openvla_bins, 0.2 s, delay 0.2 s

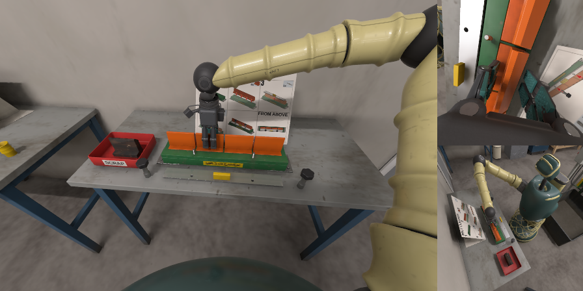R -31 -24 626, 0 75 67, 9 -66 74, 50. Camera 1285, 0 -75 -67

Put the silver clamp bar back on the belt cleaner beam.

128 115 116 128 128 128 114
